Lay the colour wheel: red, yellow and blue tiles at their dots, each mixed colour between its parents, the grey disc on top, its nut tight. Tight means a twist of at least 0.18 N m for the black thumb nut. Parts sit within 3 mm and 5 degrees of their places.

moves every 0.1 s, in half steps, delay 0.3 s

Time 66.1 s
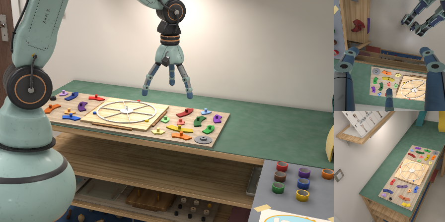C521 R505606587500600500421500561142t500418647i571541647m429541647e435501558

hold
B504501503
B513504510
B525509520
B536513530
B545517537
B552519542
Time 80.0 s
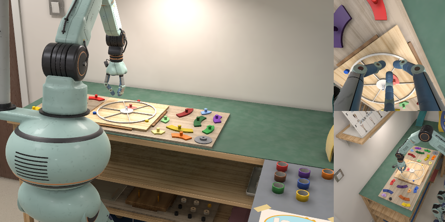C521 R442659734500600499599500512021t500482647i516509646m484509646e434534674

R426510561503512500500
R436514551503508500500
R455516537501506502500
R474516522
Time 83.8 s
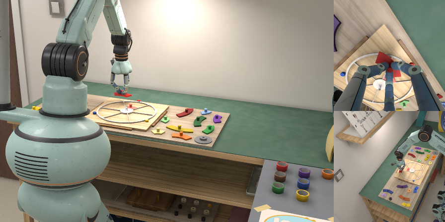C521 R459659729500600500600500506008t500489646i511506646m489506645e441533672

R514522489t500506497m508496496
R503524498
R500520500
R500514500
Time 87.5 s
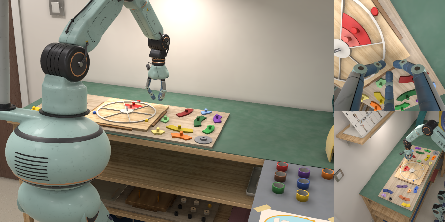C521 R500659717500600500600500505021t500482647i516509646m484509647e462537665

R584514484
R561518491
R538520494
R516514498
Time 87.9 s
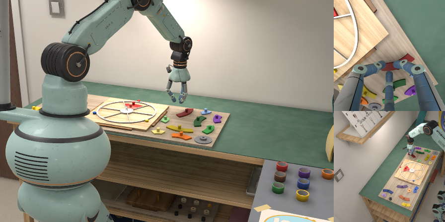C521 R521661712499600500600501504021t500482647i516510646m484509647e474545663

R504508499
hold
hold
R500500500
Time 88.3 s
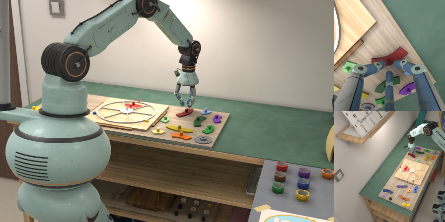C521 R526664712499600500600501504021t500482647i516510646m484509647e477549663

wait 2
R500510497
R499522496
R500526497
R500524500
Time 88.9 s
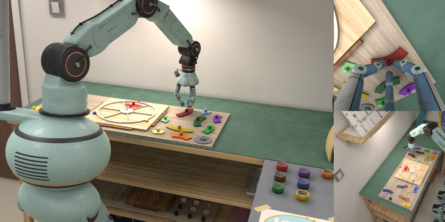C521 R526665711500600500600500504021t500482647i516510646m484509647e477550663

R500520500
R500512500
R500506500
hold
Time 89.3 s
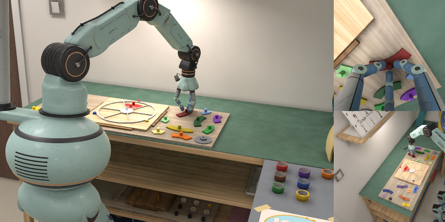C521 R526670711500600500600500504021t500482647i516510646m484509647e478553664

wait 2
Rt500505500i496498500m504498500
R500502500
Rt500505500i496497500m505497500
Rt500505500i496497500m505497500
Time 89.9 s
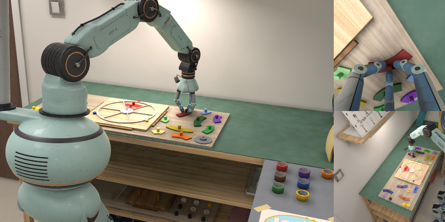C521 R526671711500600500600500504021t500482647i516510646m484509647e478553664

Rt500500499i496497500m505497500
R500500500t500502499i499500499m501499499
R500490500t500506497i494497496m507496496
R498474501t500512495i488494493m512493493
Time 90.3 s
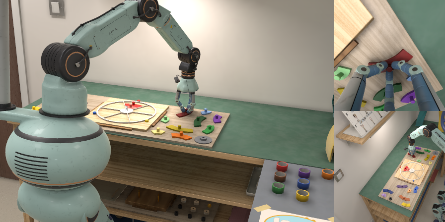C521 R526671711500600500600500504011t500487647i512507647m488507647e478553664

R491460502500494500500t500513493i485491491m515491490
R481454504500484500500t500512494
R466456511500468500500
R450466517500454500500
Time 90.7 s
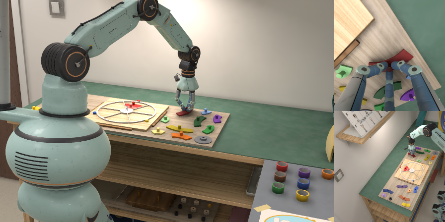C521 R526667711500600500600500505008t500489646i511506646m490506647e477550663

R434480522500442500500
R428494524500436500500
R425500527500432500500
R427502526498432501500
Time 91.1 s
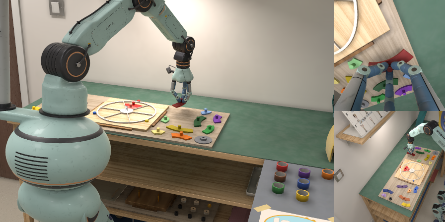C521 R517658714500600500595500533007t500489646i511506646m490506646e470542664

R427502526498432501500
R422502526500430500500
R424500525500432500500
R425498524498432501500
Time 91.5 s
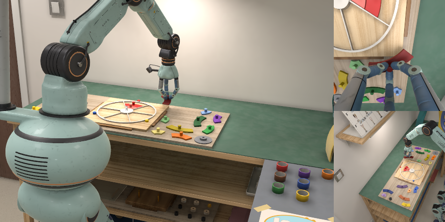C521 R499658721500600500560500580007t500489646i511506646m490506646e462538667

R425498524498432501500
R428500524501434502500
R434502522501440502500
R444506519500450500500
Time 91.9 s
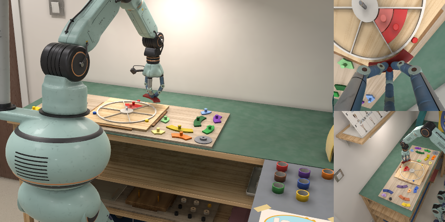C521 R484658726501600500518500598007t500489646i511506646m490506646e453536670

R460512513500464500500
R478518507500478503500
R488522504
R497522502500498500500
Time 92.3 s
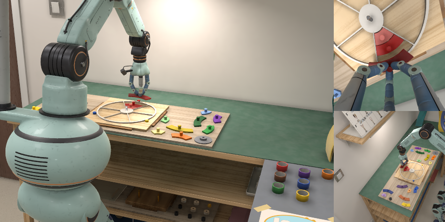C521 R470659731501600500476500597007t500489646i511506646m490506646e447537672

R500518500
R502512499
R502506499
hold
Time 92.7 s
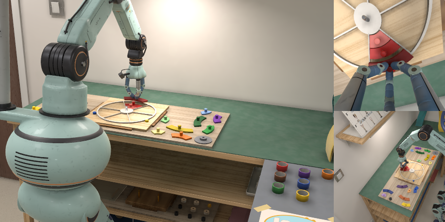C521 R468664731500600500469500595007t500489646i511506646m490506646e447539674

hold
hold
R502504499
R503508500
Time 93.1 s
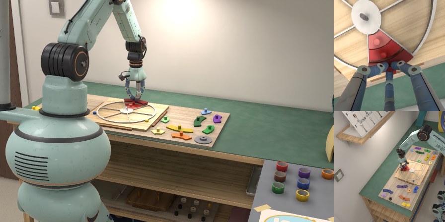C521 R468665731500600500469500595007t500489646i511506646m490506646e448540675

R502510499500498500500
R500510500
R500510500
R500508500
hold
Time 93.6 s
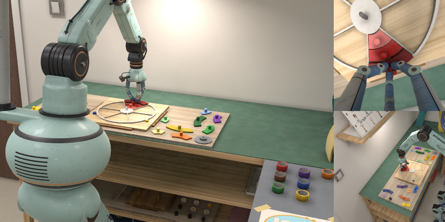C521 R469667731500600500468500595007t500489646i511506646m490506646e448541675

hold
R500502500t500508496i489493494m510494494
R500504500t500503499i496498498m504498498
Rt500499500i501501500m499501500
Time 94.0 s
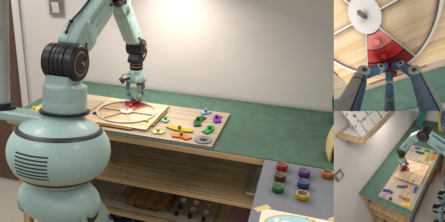C521 R469668731500600500468500595007t500489646i511506646m490506646e448542676

Rt500497500i503502500m497502500
Rt500495500i504502500m496502500
R500500500t500495500
R500486500m497502501
R500468497t500497500m498501500
R505456486500498500500m498501500
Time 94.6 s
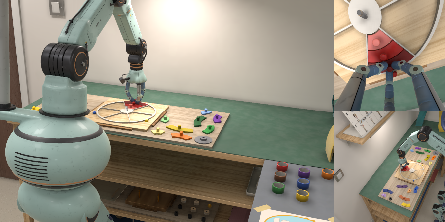C521 R469668731500600500468500595013t500486646i513508646m488507646e448542676

R512456473500494500500
R521474449500488500500t500499501
R529492423500482500500
R536500405500476500500
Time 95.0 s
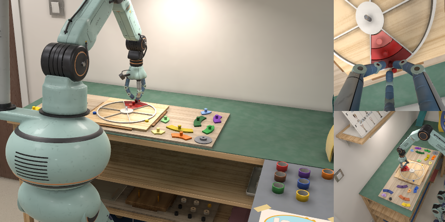C521 R470660728500600500466500594019t500482646i515509646m485509646e448535671

R542500393497474500500
R542500390497474500500
R544500386500472500500
R543500387500472500500
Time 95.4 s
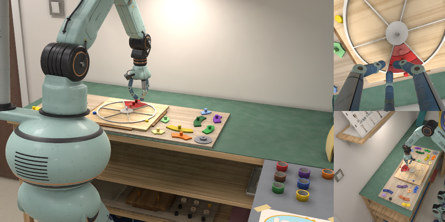C521 R476659711500600501453499588020t500481647i515509646m484509646e452527662

R541500386497472500500
R541502386497472500500
R541504391499472498500
R538510401499474498500
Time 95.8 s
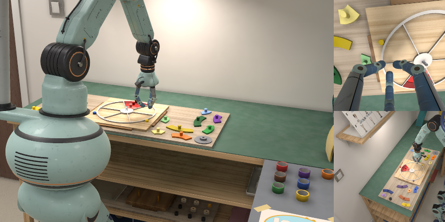C521 R485659686500600501435499576020t500481647i515509646m484509646e457520652

R532514416497478500500
R523518440497486500500
R513518465499492498500
R505516484
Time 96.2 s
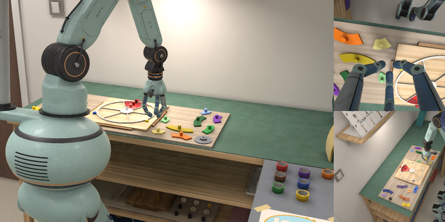C521 R494660663500600501422500562020t500481647i515509646m484509646e464518643

R501510494500498500500
hold
hold
hold
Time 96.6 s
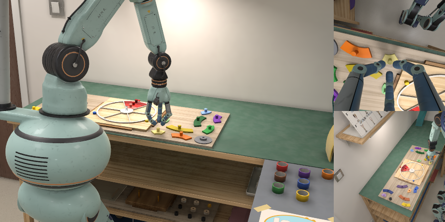C521 R496664656500600500418500557020t500481647i515509646m484509646e468520642

R498510501
R497520500
R497524500
R497524500
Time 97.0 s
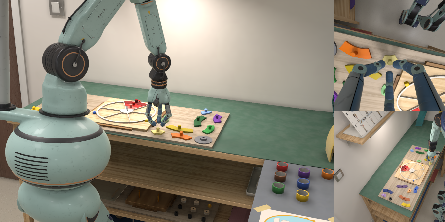C521 R496664656500600500418500557020t500481647i515509646m484509646e468521643

R500518500
R500512500
R500506500
hold
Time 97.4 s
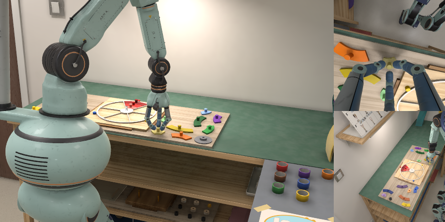C521 R496670656500600500418500557020t500481647i515509646m484509646e471524645

hold
R500502500t500505500i496498501m503498501
hold
Rt500506500i496498500m504497500
Rt500505500i495497500m505497500
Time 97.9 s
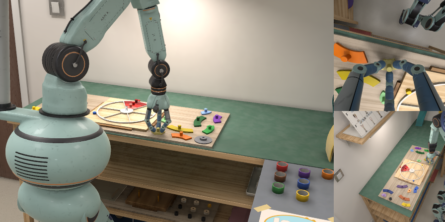C521 R496671656500600500418500557020t500482647i515509646m485509646e471525646

Rt500506500i495497500m505497500
R500498500t500503498i496498498m504498498
R500488500t500507496i490495494m510494494
R501474502498502501500t500511493i485492490m515491490
